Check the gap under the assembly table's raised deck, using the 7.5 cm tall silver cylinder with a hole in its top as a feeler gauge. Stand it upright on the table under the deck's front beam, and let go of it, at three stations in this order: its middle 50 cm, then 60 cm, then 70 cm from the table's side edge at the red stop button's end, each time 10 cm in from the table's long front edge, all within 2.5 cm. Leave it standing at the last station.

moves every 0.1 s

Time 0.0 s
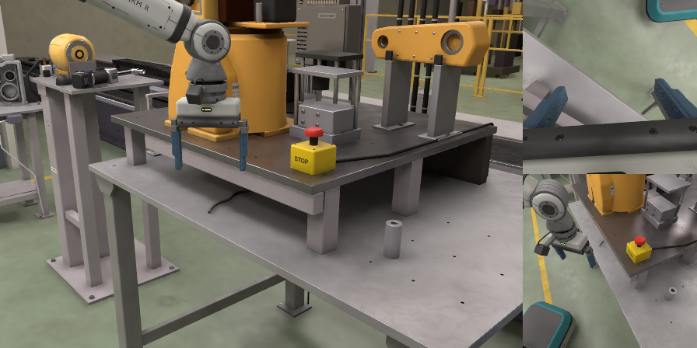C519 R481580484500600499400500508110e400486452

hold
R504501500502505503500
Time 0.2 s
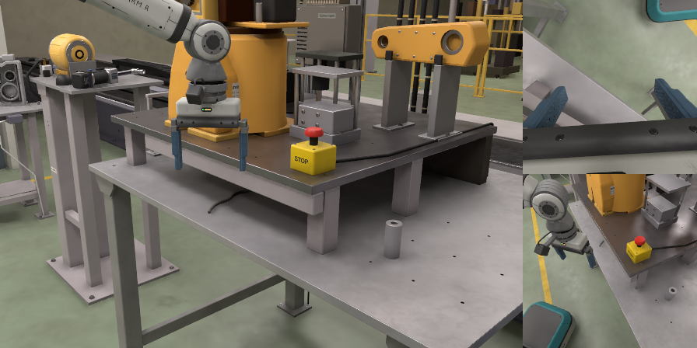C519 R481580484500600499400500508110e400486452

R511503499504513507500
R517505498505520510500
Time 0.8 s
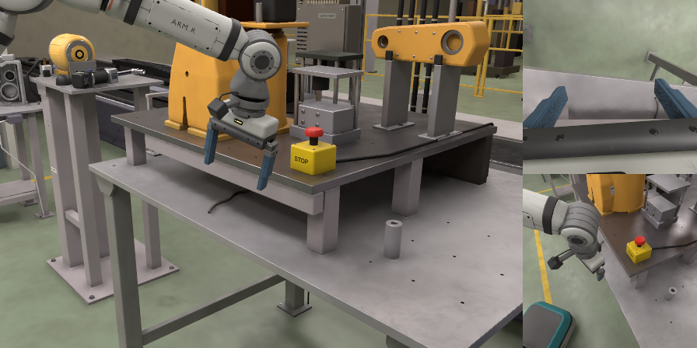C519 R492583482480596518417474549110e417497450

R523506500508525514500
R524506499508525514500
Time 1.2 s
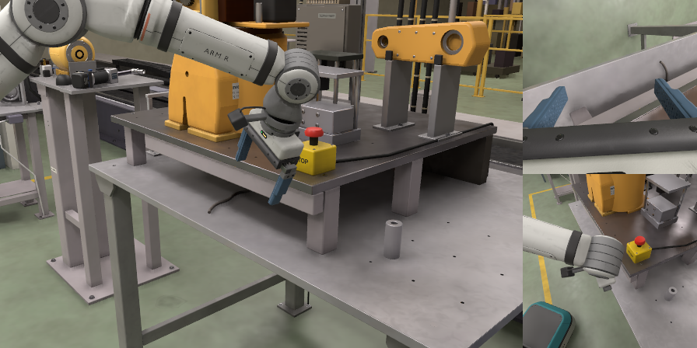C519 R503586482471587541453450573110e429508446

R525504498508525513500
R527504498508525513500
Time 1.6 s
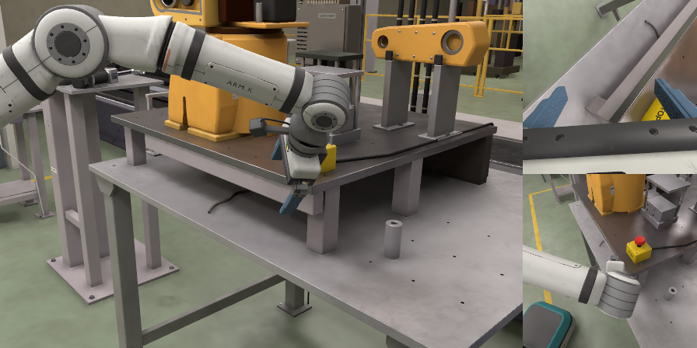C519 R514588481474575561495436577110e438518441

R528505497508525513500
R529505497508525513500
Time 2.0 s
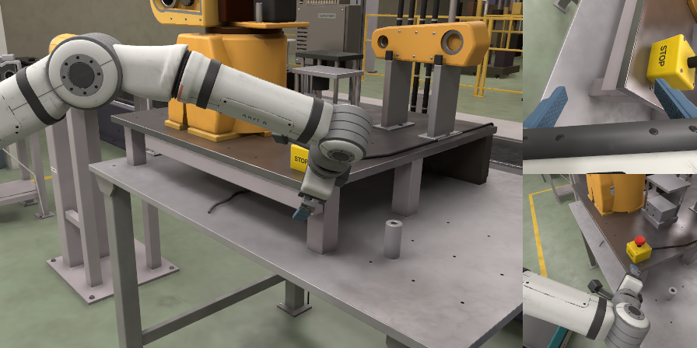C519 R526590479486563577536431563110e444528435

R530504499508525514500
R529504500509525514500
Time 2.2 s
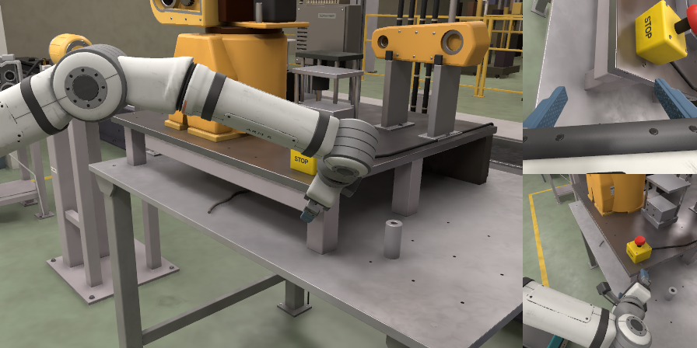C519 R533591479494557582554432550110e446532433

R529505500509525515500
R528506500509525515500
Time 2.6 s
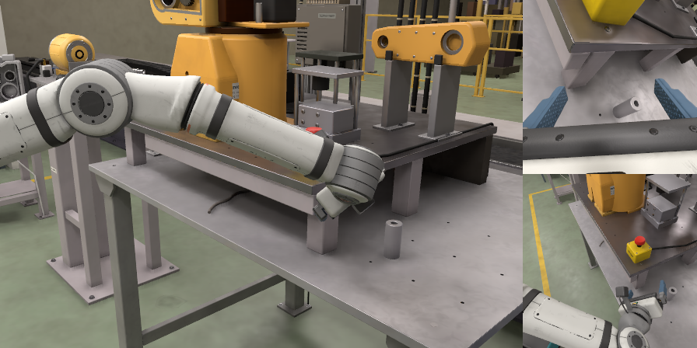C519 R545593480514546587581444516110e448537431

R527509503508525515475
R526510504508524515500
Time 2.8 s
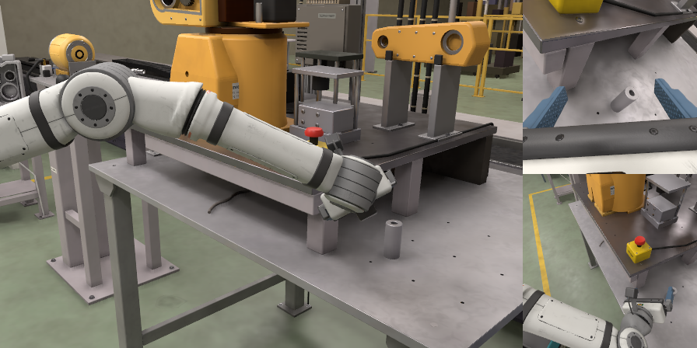C519 R551595480525543587588453497110e449538432

R524510506508524515500
R522512508508525515500
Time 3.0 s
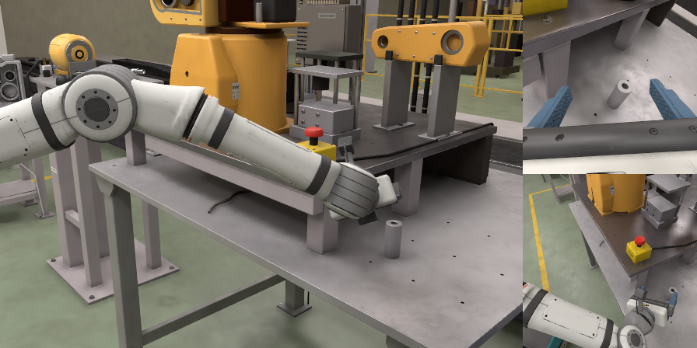C519 R556597482536541584591465479094e449539433

R521513510508525515500
R519515511508524515500
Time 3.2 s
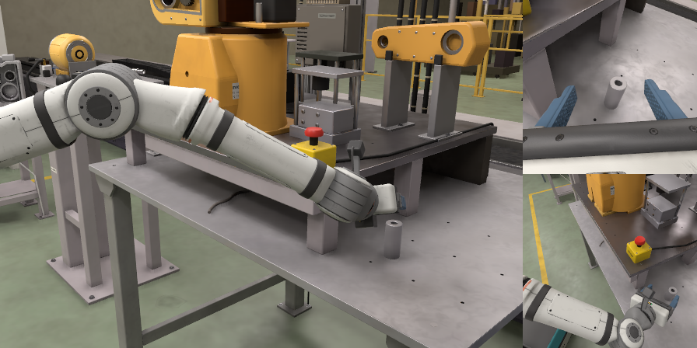C519 R560600484546541579589477460085e449539435

R517517511508524515500
R513516512507523513500
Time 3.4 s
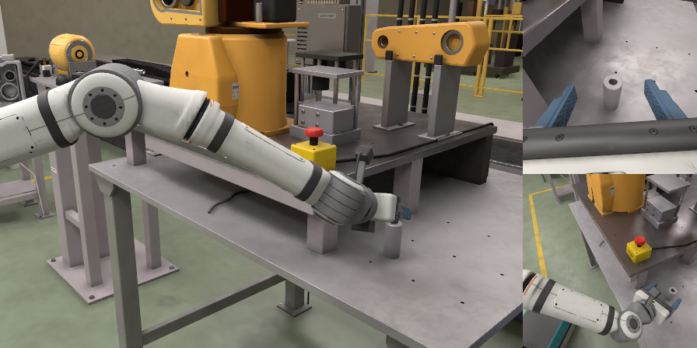C519 R564604486555542573582490444085e449539438

R509513511506519511500
R505509508504513508500
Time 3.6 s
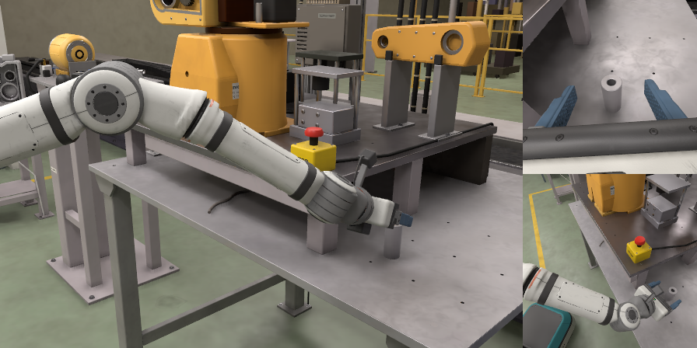C519 R566606489560543567575499434085e449539441

hold
R500500501
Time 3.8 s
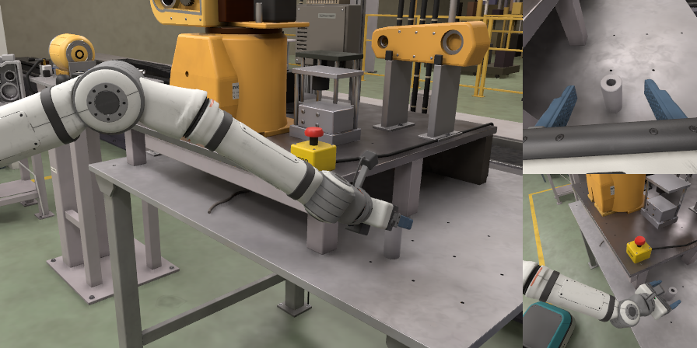C519 R566607489562543566573500431085e448538443

R500499500
hold
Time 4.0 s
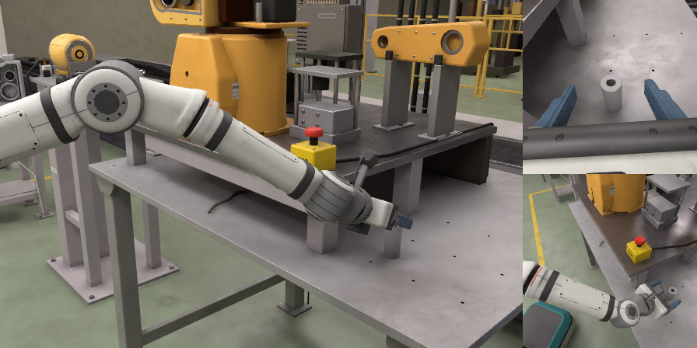C519 R566607489562543566573500432085e448538443

R502505502503500498500
R504511505507500494465
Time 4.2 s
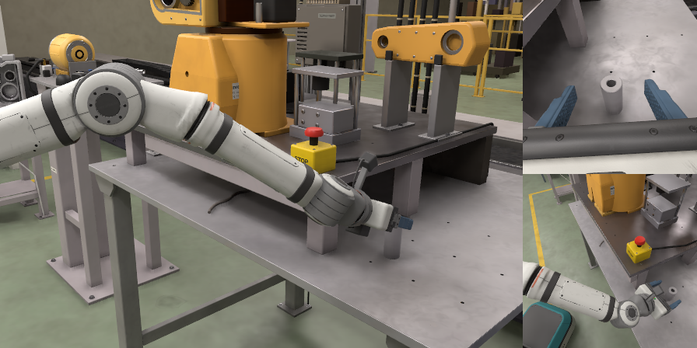C519 R567608490563540567573501431085e449539443

R507518508509500491500
R510519509511500489500
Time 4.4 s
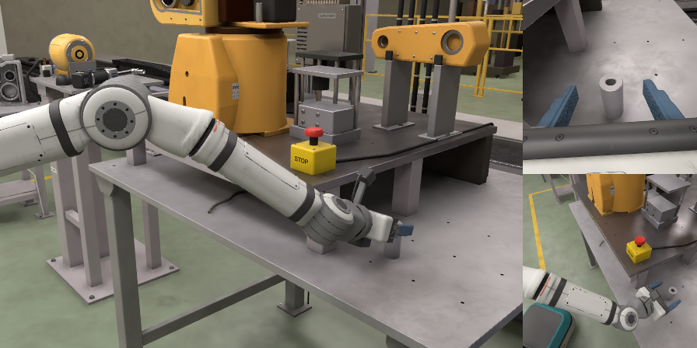C519 R568612492565531569573500432077e451545443

R510518510512500489500
R510516510511500490500
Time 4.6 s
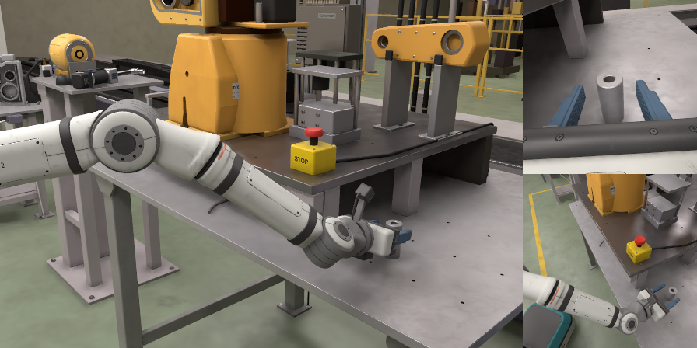C519 R570615493567522571573500432063e453553444

R510512511508500493500
R510509511504500496500
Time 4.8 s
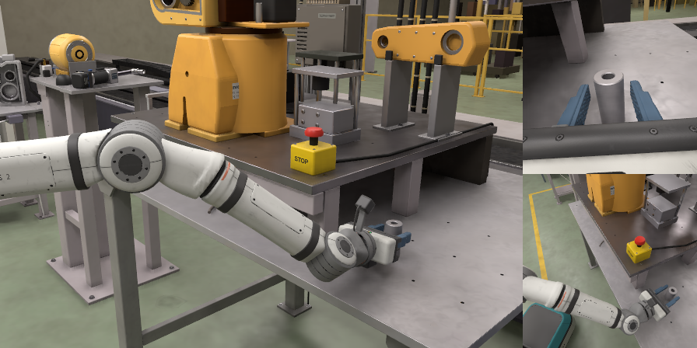C519 R572618496568514572573500432050e454562444

R507505508
hold
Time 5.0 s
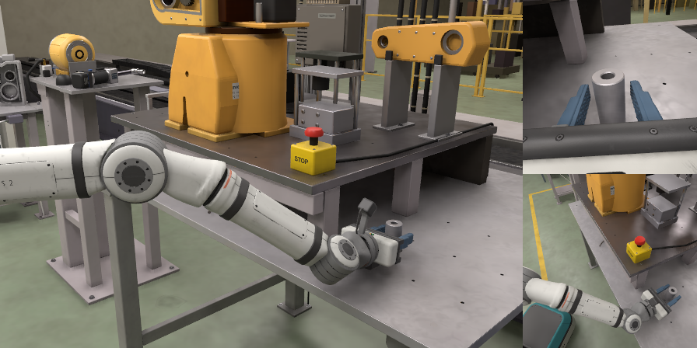C519 R574620498568512573573500432050e455566445

R500499501
R500500500501500500472
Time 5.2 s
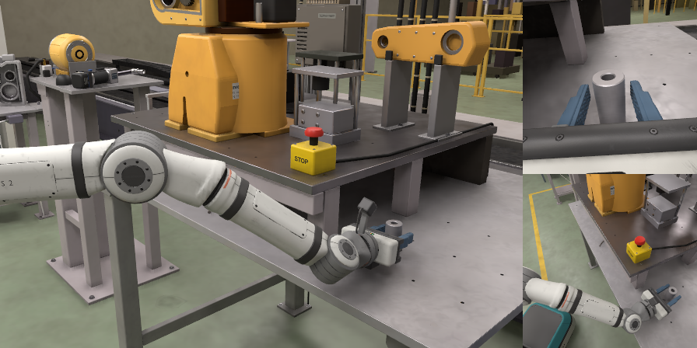C519 R574619498568512573573500432050e455566445

hold
R500500500500500500500
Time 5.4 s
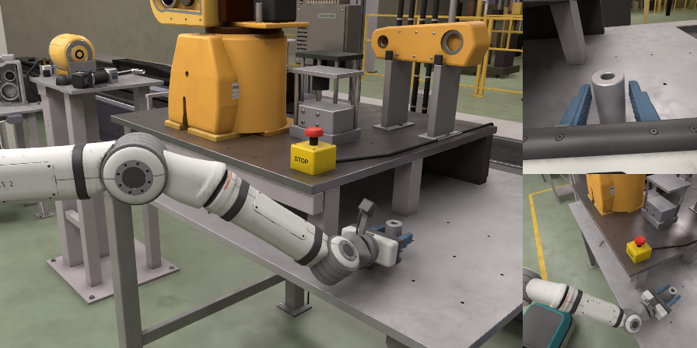C519 R574620498568511573573501432042e455567445

hold
hold
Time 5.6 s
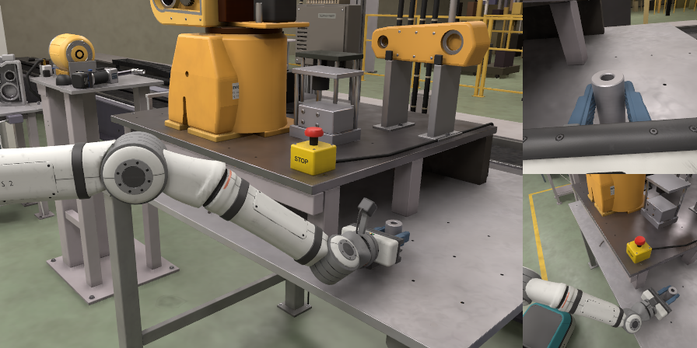C519 R574619498568511573573500432033e455567445

hold
hold
R500497500
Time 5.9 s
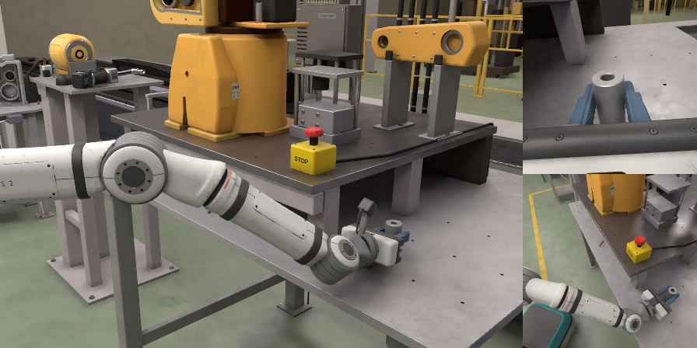C519 R574619498568511573573500432033e455567445

R500491500
R501489501
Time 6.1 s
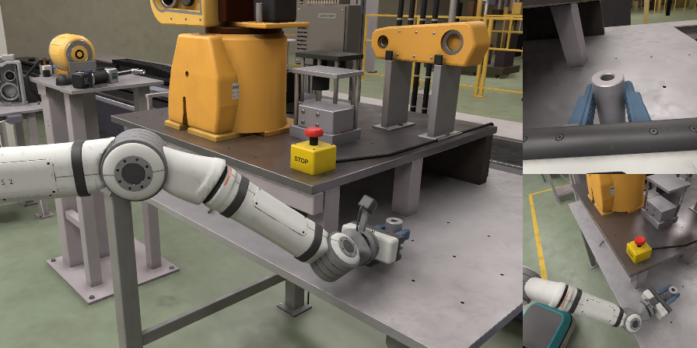C519 R574617498568512573573500432033e455565445

hold
R500498500
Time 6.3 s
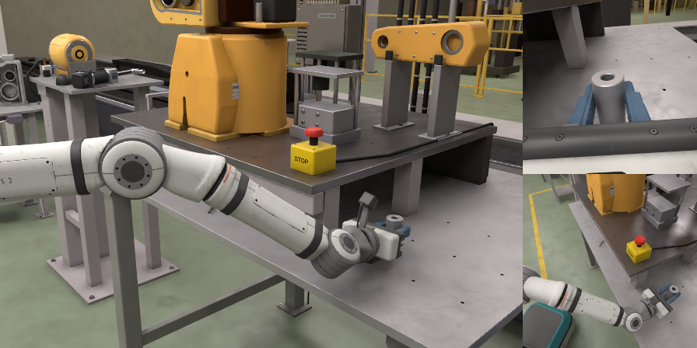C519 R575617498568512573573500432033e454565446

hold
hold
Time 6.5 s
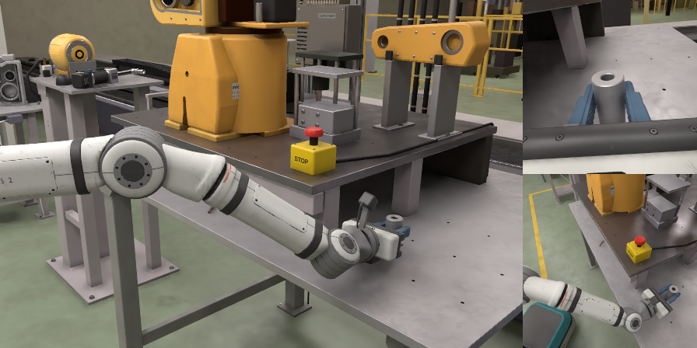C519 R574617498568512573573500432033e454565446

R492498496500499500500
R479498489500498500500
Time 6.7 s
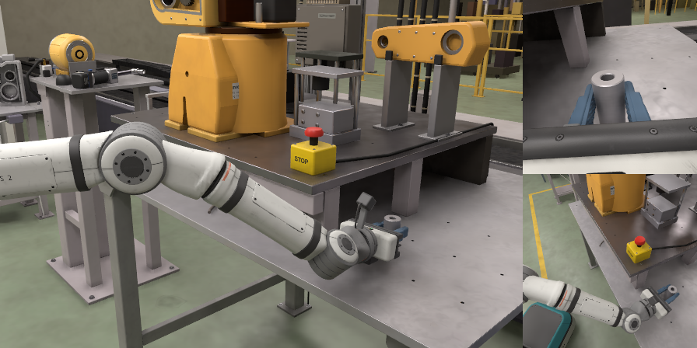C519 R573617497567512573573500432033e454563445

R466498481500497500500
R457499476500496500500
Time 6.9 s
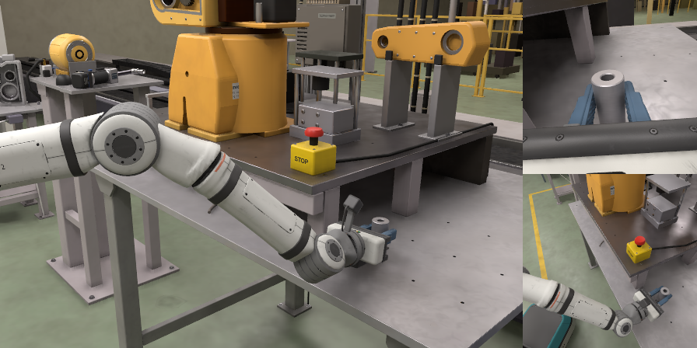C519 R564616492566511575575500434033e453554443

R451500477500494500500
R446500481500494500500
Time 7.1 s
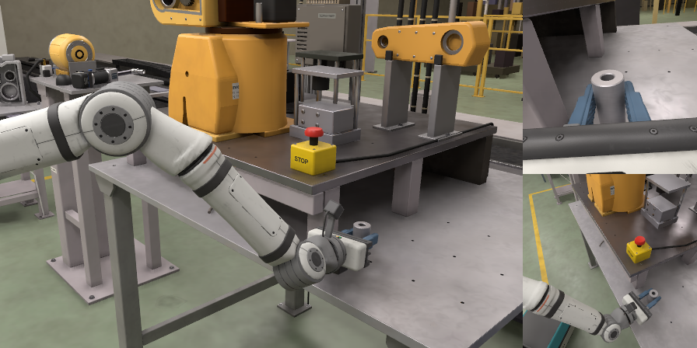C519 R556616488564511576577500436033e451546439

R444499490500494500500
R444499503500493500500
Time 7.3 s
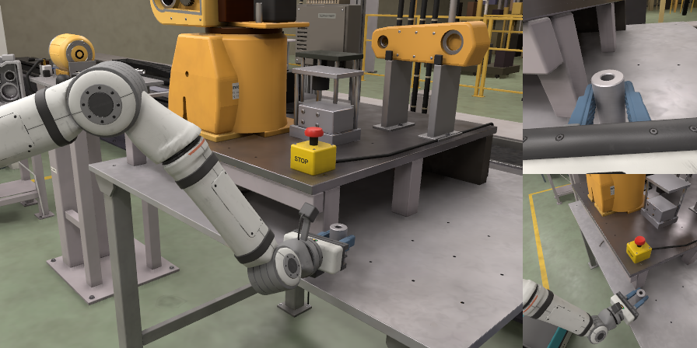C519 R541616486560511579580500440033e449538437

R448499517500493500500
R452501529500493500500
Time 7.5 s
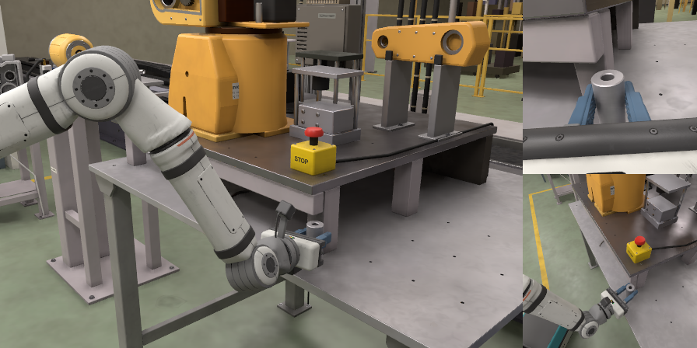C519 R532616489557511581582500443033e446533438

R459502539500494500500
R466503546500494500500
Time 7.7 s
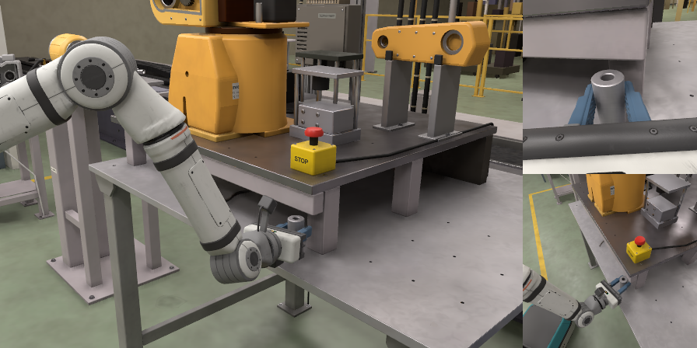C519 R522617499553511584585500447033e445530443

R473504547500495500500
R480505544500496500500
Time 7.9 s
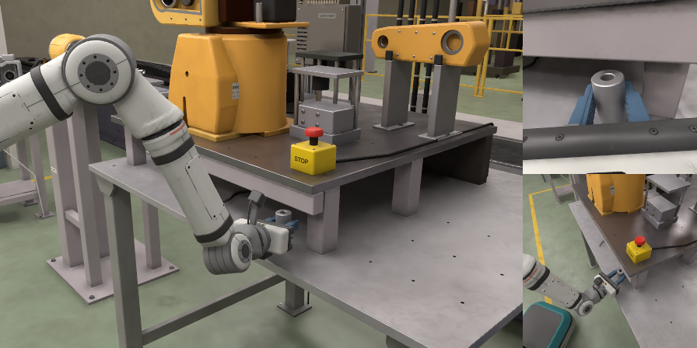C519 R517618510550511586587500450033e443529449

R486503539500496500500
R490501533500497500500
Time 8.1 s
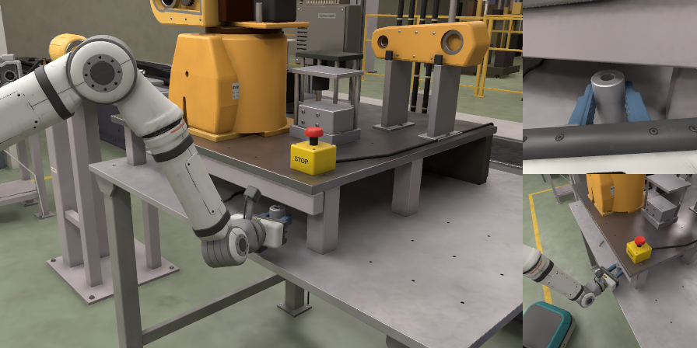C519 R514618516548511587588500452033e443530454

R493501526500497500500
R495503520
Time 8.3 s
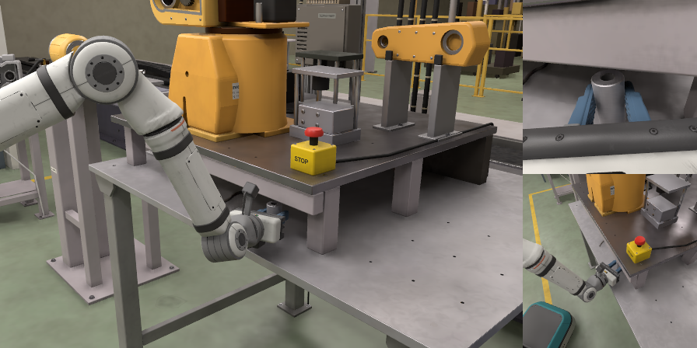C519 R513618522546511588589500454033e442530458

R497504513
R498503505500500500525
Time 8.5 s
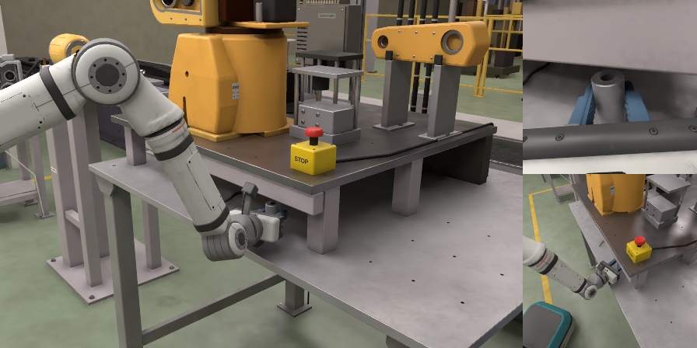C519 R512619525546511588589500454033e442531460

R499502500
R500502499
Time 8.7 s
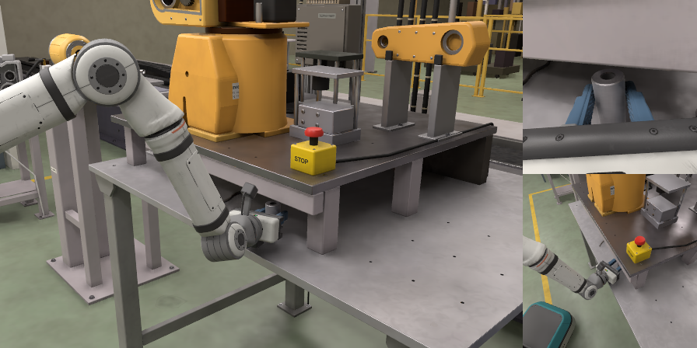C519 R512620525545511588589500454042e442532460

hold
hold
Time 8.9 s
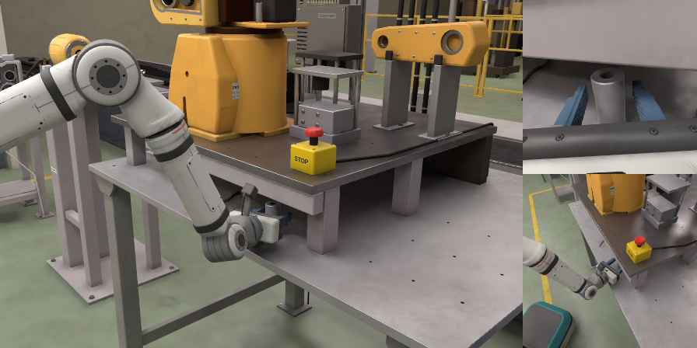C519 R512620525545511588589500454058e442532460

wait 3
R500500500500500500464
hold
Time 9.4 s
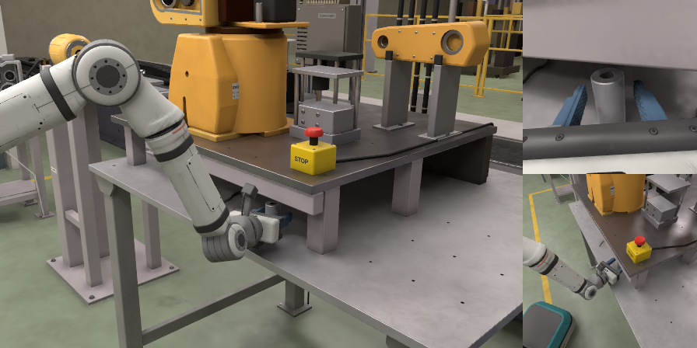C519 R512620525545511588589500454058e442532460

hold
hold
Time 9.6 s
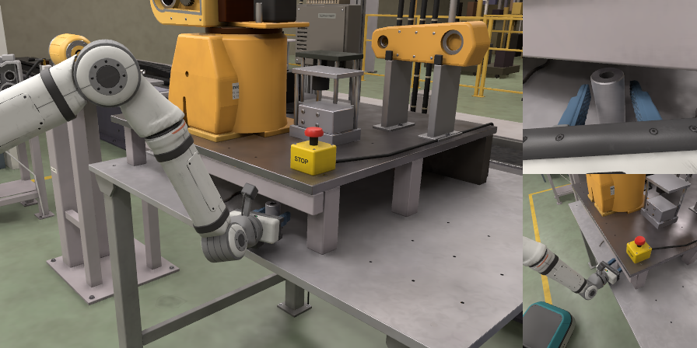C519 R512620525545512588589500454049e442532460

hold
hold
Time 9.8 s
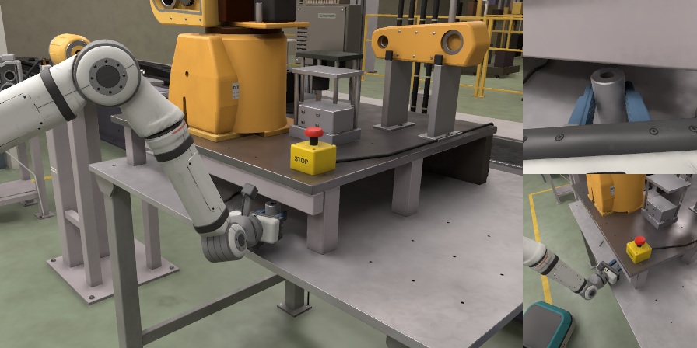C519 R512620525545511588589500454033e442532460

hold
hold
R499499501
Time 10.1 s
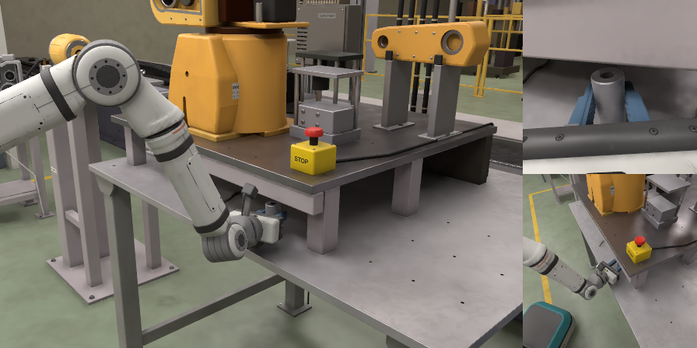C519 R512620525545511588589500454033e442532460

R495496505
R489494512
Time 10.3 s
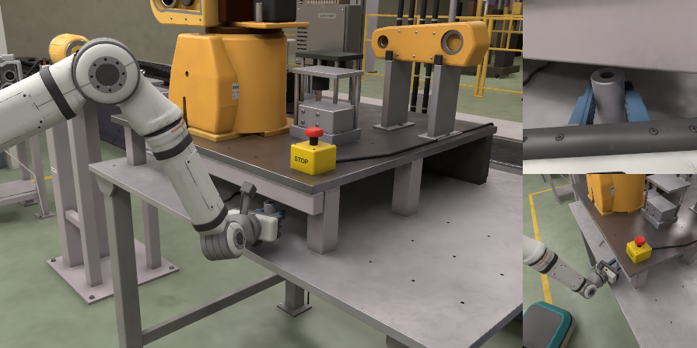C519 R511619527545512588589500454033e442531461

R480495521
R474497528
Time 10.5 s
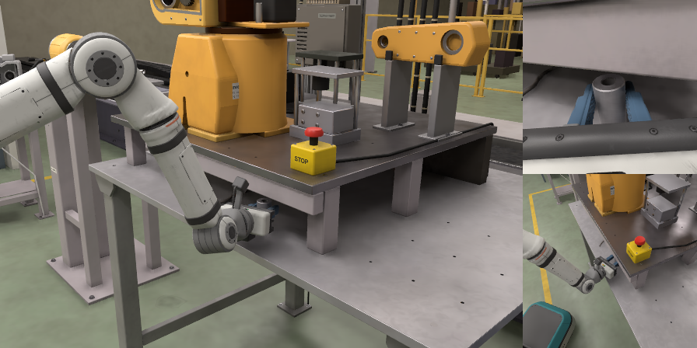C519 R506618532546512588589500454034e440529464

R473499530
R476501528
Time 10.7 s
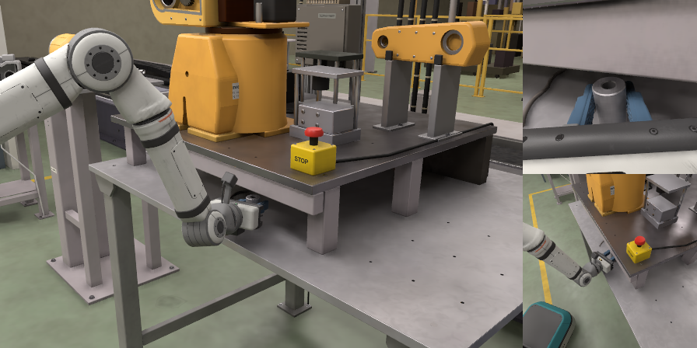C519 R502618537546512588589500454035e437528469

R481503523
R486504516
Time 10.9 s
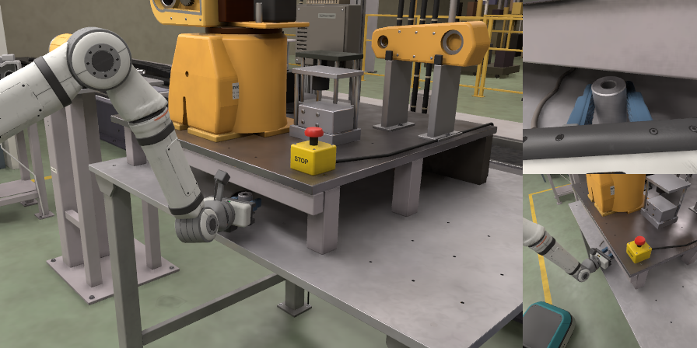C519 R497619543546512588589500454035e435528473

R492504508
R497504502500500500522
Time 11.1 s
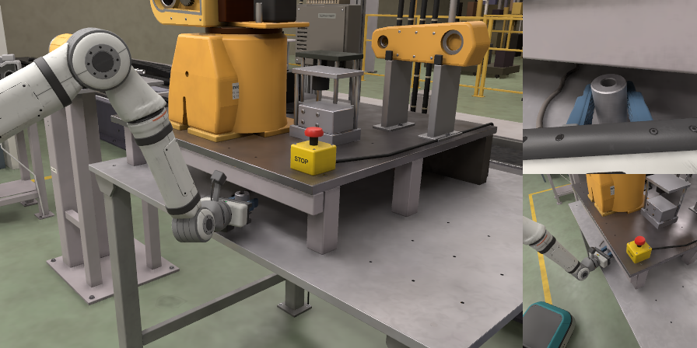C519 R496620544546512588589500454036e435528474

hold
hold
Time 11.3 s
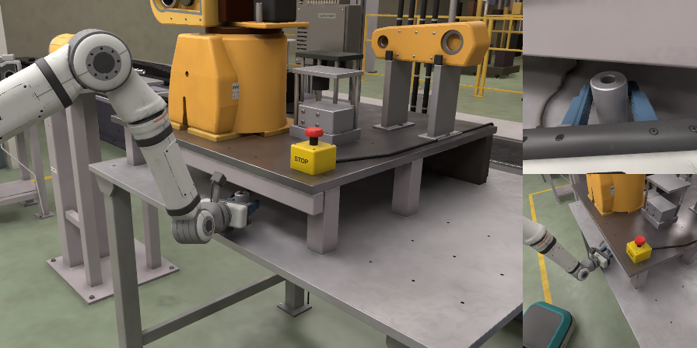C519 R495620544546512588589500454048e435529475

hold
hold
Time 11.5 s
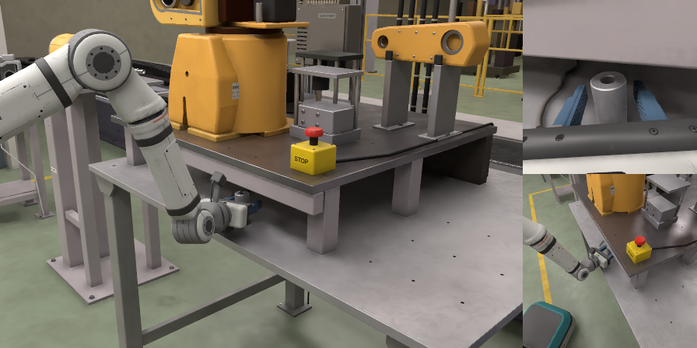C519 R495620544546512588589500454057e435529475

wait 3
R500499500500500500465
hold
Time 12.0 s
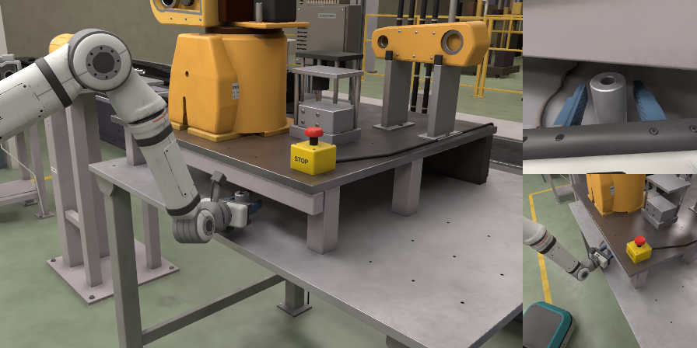C519 R496620544546512588589500454052e435528474

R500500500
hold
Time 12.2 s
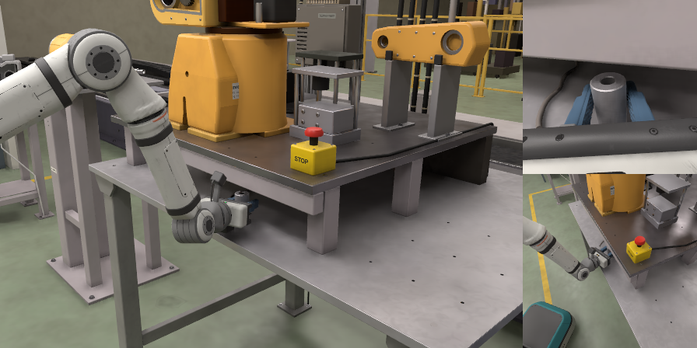C519 R496620544546512588589500454034e435528474

hold
hold
R500499500
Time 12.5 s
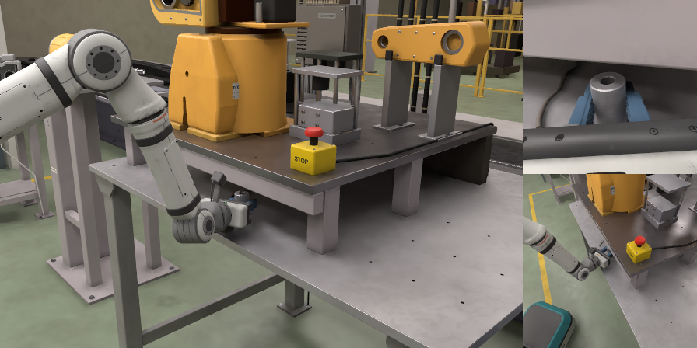C519 R496620544546512588589500454033e435528474

R499496502
R498494505
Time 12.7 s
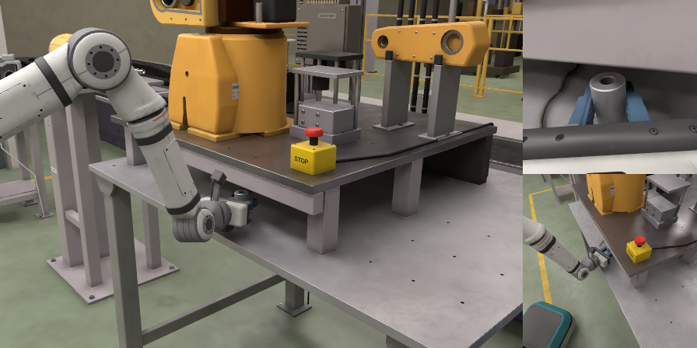C519 R495619545546512588589500454033e434528475

R494494510
R489497517
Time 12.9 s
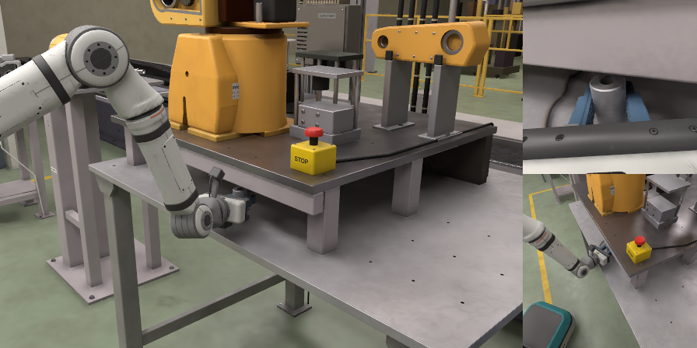C519 R494618547546512588589500454033e433527476

R484498524
R481499528
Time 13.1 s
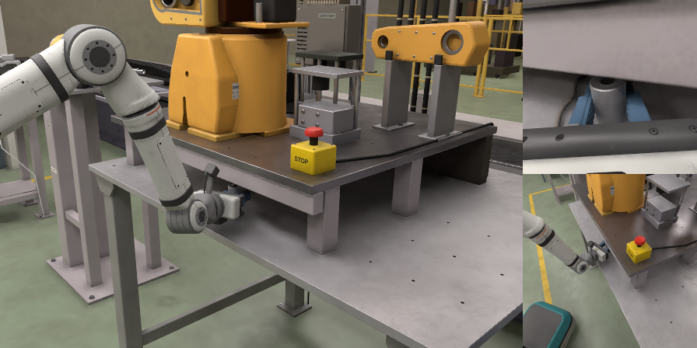C519 R491618552546512588589500454033e431527479

R481500528
R482501525
